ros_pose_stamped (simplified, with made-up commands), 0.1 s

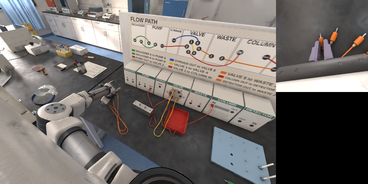R 590 530 18, -8 50 -87, 99 15 0, 11. Base. Head 30 44. Camera 241 41 658, 62 36 -69, 50 -87 0
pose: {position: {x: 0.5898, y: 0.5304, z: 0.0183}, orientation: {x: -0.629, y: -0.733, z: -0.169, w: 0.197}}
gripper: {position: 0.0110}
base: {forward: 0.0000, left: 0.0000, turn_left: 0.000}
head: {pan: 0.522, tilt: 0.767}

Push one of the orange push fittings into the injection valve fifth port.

pose: {position: {x: 0.5898, y: 0.5304, z: 0.0363}, orientation: {x: -0.629, y: -0.733, z: -0.168, w: 0.197}}
gripper: {position: 0.0000}
base: {forward: 0.0000, left: -0.0002, turn_left: 0.000}
